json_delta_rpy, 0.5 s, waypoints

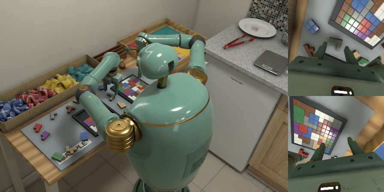R 499 -320 93, 0 0 -100, 61 -79 0, 72. L 516 -103 57, -1 0 -100, -95 -30 1, 56. Base. Camera -439 812 1215, 46 -59 -67, -73 -67 9

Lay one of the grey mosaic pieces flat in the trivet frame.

{"right": {"position": {"x": -0.1, "y": 0.4, "z": 0.2}}, "left": {"position": {"x": 5.9, "y": -10.3, "z": -10.7}, "rotation": {"roll": -0.3, "pitch": -0.5, "yaw": 1.0}}, "base": {"forward": 0.2, "left": 0.1, "turn_left": 0.0}}
